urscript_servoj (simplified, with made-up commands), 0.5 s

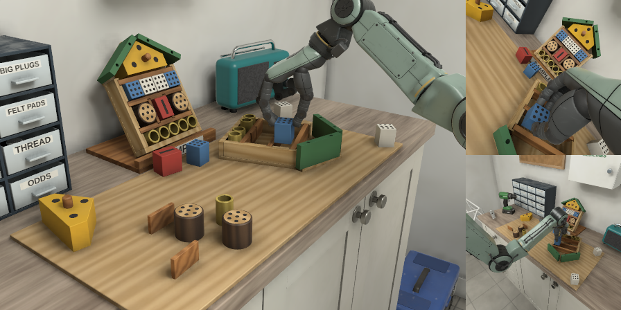R joints 13 17 103 21 -89 -31, 642 -41 111, 0 1 -100, 92 40 0, 32, tips 20 29 148, 31 81 149, 8 81 149, -13 51 67. Torso joints 776. Base. Camera 61 805 469, 60 -69 -40, -76 -65 0
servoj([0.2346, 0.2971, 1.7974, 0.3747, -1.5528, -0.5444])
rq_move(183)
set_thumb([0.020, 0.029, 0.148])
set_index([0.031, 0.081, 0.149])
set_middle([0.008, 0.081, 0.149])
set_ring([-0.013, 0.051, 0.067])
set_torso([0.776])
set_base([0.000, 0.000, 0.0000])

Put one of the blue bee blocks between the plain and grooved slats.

servoj([0.2491, 0.2986, 1.7687, 0.4104, -1.5443, -0.5335])
rq_move(215)
set_thumb([0.022, 0.050, 0.143])
set_index([0.030, 0.069, 0.147])
set_middle([0.007, 0.071, 0.146])
